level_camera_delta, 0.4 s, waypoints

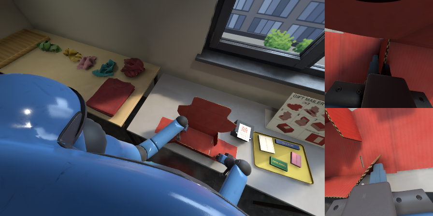R 371 871 156, -8 93 36, 88 24 -41, 0. L 138 884 370, 10 97 22, 90 0 -43, 7. Base. Camera 1662, 0 85 53, 100 0 0

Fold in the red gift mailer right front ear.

R488501532495496516500 L500510500501499500494 B500500500
